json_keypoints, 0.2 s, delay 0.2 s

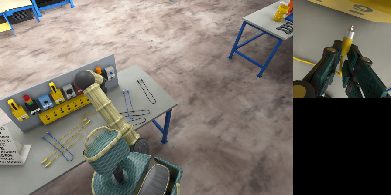R 625 -630 76, 3 -1 -100, -48 -88 0, 13. Base. Camera -204 239 1433, 27 -59 -76, -90 -43 1
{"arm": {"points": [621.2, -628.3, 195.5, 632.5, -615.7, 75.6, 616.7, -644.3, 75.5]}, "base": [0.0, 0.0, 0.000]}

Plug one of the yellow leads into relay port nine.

{"arm": {"points": [640.4, -636.2, 194.5, 652.7, -631.7, 74.7, 642.6, -649.0, 74.7]}}
